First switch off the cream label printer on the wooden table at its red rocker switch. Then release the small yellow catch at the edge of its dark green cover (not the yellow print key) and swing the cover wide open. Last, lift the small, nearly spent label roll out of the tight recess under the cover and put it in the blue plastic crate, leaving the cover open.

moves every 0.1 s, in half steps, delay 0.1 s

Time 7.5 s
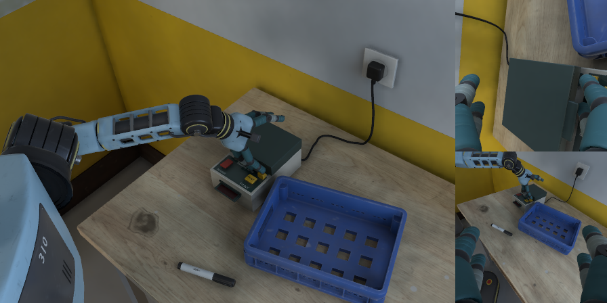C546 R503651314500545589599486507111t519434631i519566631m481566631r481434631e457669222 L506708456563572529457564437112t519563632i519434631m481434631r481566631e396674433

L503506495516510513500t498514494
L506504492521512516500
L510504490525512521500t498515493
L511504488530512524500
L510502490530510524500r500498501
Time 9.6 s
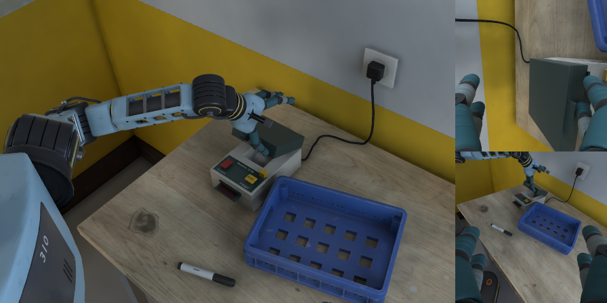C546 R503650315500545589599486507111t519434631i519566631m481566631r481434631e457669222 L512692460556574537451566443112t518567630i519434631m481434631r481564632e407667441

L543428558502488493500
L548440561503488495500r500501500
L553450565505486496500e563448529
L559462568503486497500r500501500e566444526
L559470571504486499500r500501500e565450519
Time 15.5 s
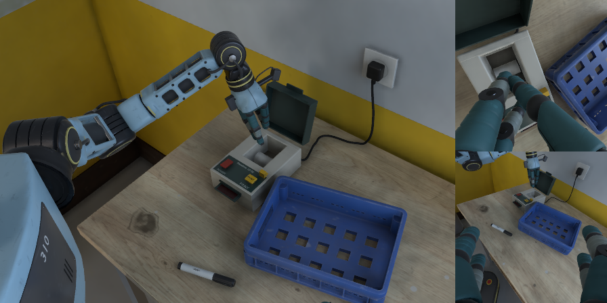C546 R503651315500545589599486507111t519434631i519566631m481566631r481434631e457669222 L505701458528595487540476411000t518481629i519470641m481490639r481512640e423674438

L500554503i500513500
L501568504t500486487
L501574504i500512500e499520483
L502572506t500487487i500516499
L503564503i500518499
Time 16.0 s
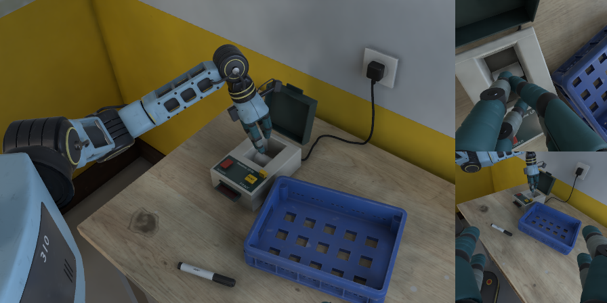C546 R503650315500545589599486507111t519434631i519566631m481566631r481434631e457669222 L506712459528595487540476412000t518481628i519470641m481490639r481511640e422676435

L503556503t500487487i500512499m500501500
L501552502i500517499
L501548502t500486487i500511499
L501542502t500487487i500512499m500500501
L500536500t500487486i500511499
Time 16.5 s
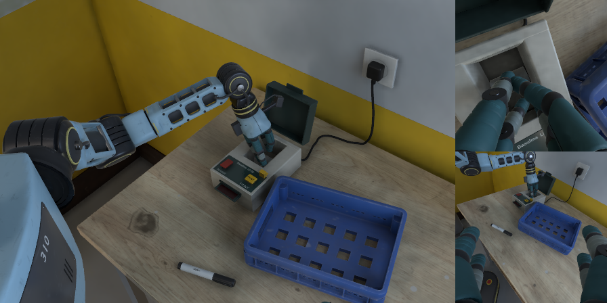C546 R503650315500545589599486507111t519434631i519566631m481566631r481434631e457669222 L507724460528595487540476412000t518483627i519473641m481490639r481511640e423678434

L498530501
L498524501t500487488i500512499
L500522500t500488489i500507500m500499500
L499522498i500508500m500501500e507508489
Li500510500m500498500
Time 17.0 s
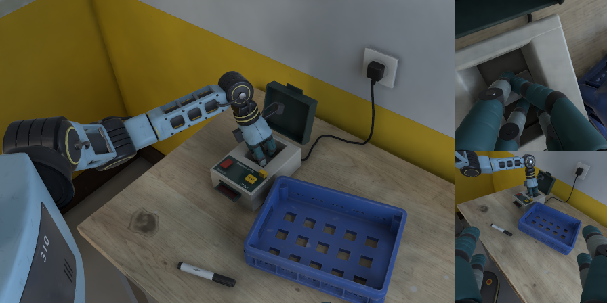C546 R503650315500545589599486507111t519434631i519566631m481566631r481434631e457669222 L507729461528595487540476411000t518483625i519471641m481492639r481511640e423679433

Lt500489491i500514499
L497510497i500516499
Li500518498m500496500
Li500521497m500495500
Lt500490492i500522496
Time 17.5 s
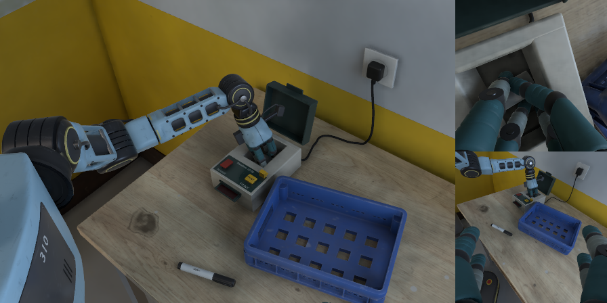C546 R503651315500545589599486507111t519434631i519566631m481566631r481434631e457669222 L508730461529595488540477411000t518482625i519471641m481493639r481511640e424679432

L496504495i500525495m500494501
L495492494i500527494m500493501
L495476494i500530492m500492501
L495460494m500491501
L495446494i500530492m500489501
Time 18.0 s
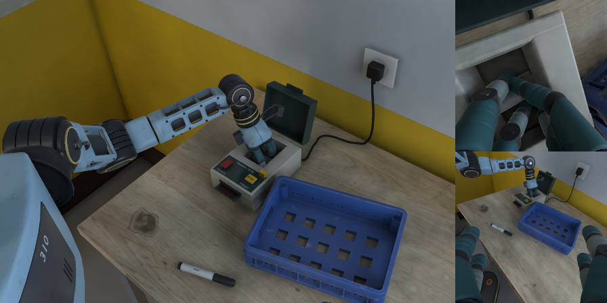C546 R503651315500545589599486507111t519434631i519566631m481566631r481434631e457669222 L507729460528595487540476411000t518482625i519474640m481495638r481511640e423679433

L492440494i500532492
L492436494i500533492m500487502
L494426492i500535492m500487503e499490511
L494420492t501490491m500485503e502488512
L494426492500500500500i500534492m500485503e503488510
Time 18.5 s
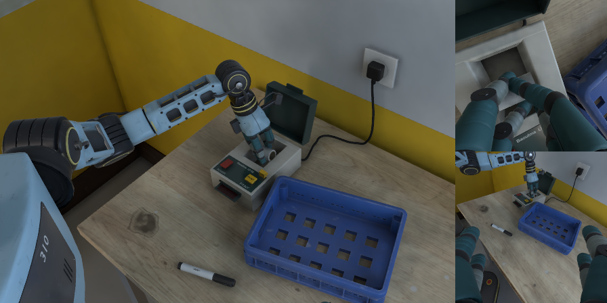C546 R503651315500545589599486507111t519434631i519566631m481566631r481434631e457669222 L506716459528595487540476411000t518482625i519474640m481493638r481511640e422677435

L493438495i500533492e503488510
L493458495t500489491i500535491m500485503
Lt500489492i500534491
L497490497i500533491m500485503
Li500530492m500486503
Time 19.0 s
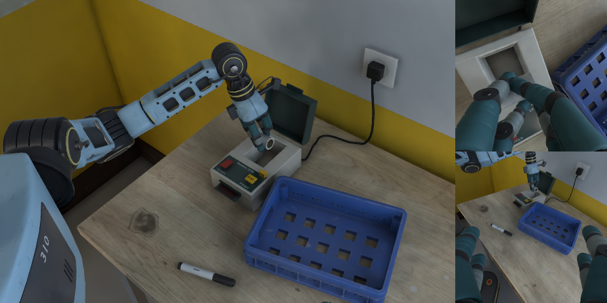C546 R503650315500545589599486507111t519434631i519566631m481566631r481434631e457669222 L506707459528595488540476411000t518482625i519474640m481492638r481511640e422675437

Li500529493
Li500529494m500487502
Lt500490491i500528494m500486502
Li500528495
Li500527495m500485502
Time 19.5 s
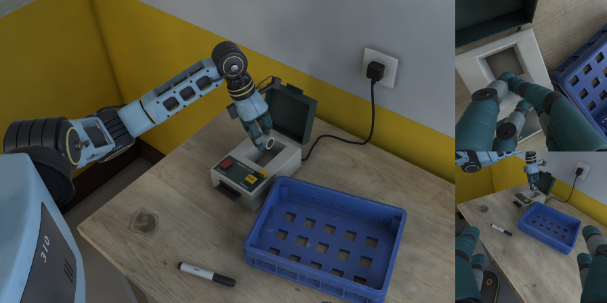C546 R503650315500545589599486507111t519434631i519566631m481566631r481434631e457669222 L506707459528595487540476411000t518481624i519473640m481492639r481511640e422675437

L504498486500502500500t500491492i500526495
L513496469500506500500i500529494
L525496443500510500500t500491493i500527494
L536494418498516501500m500485502
L547494397498520501500e541510484
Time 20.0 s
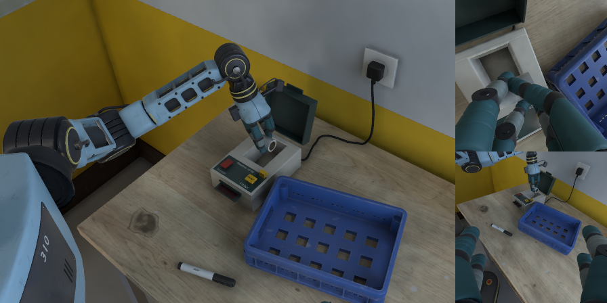C546 R503650315500545589599486507111t519434631i519566631m481566631r481434631e457669222 L508707454528595486537476410000t518481624i519472640m481491639r481511640e424676436

L554492383497524503500e552510481
L557492375497524503500t500491494i500527494m500485502e561510476
L559492374497524503500e564508473
L559492371498524501500e569508467
L559490371497526500500e573508463
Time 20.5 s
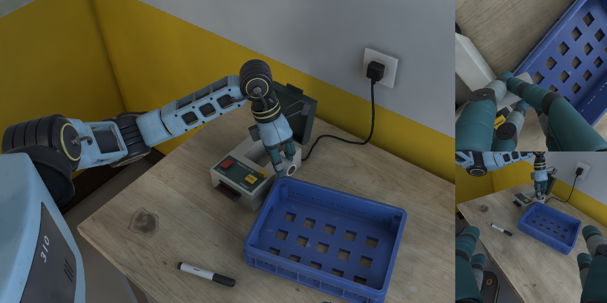C546 R503651315500545589599486507111t519434631i519566631m481566631r481434631e457669222 L519706431523596481524476406000t518480625i519471640m481490640r481511640e435677432

L559490371497526500500e577506458
L559492371497526500500t501492493e578502454
L556506379498524501500i500528495m500485501e572502449
L550528391498522501500t500492492e560506448
L538556417497516500500t500492493
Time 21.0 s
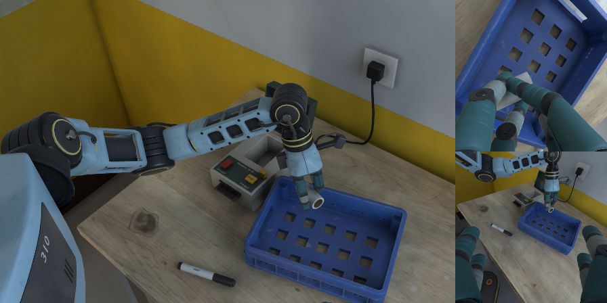C546 R503651315500545589599486507111t519434631i519566631m481566631r481434631e457669222 L530706406518596477508475403000t518480624i519471640m481490640r481511640e449678422

L524578447497510500500i500528495
L510590474
L501590489i500528494
L497578497t500492494
L497562500m500485501
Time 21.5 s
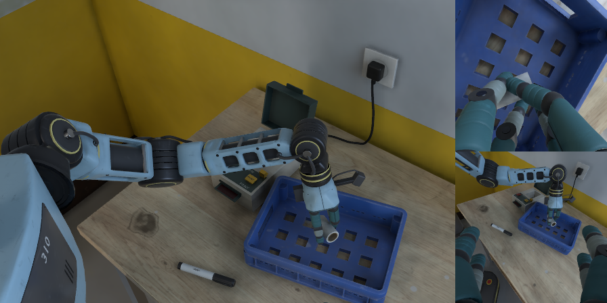C546 R503650315500545589599486507111t519434631i519566631m481566631r481434631e457669222 L534721397516595475502474403000t518480624i519471640m481489640r481511640e450681418

L496548501
L496538501m500485501e495510488
L497526500
L497516500t500492493i500528495m500486501
Lm500487501
